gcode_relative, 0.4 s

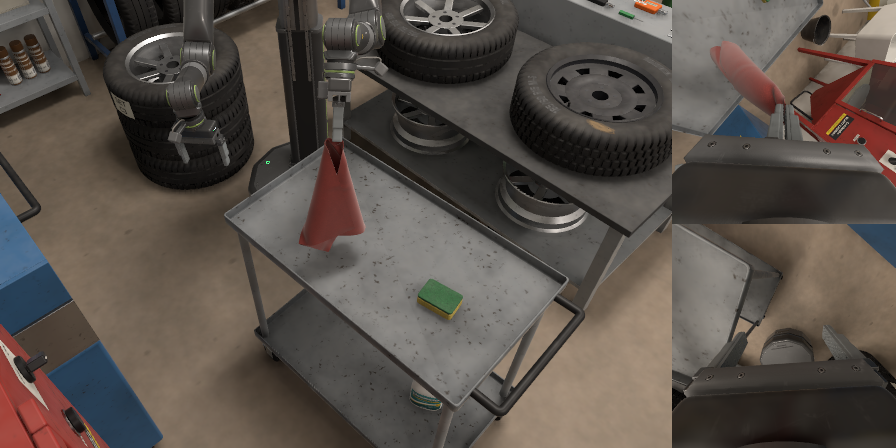R 619 -182 922, 3 8 -100, -15 -99 -9, 110. L 811 198 1179, 60 -3 -80, 80 8 59, 2. Camera 1772 280 2001, -65 -6 -76, -6 100 -3

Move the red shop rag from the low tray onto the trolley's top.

T2 G91 G1 X-58.8 Y-4.5 Z-47.9 A-0.1 B5.4 C0.1 S5.1
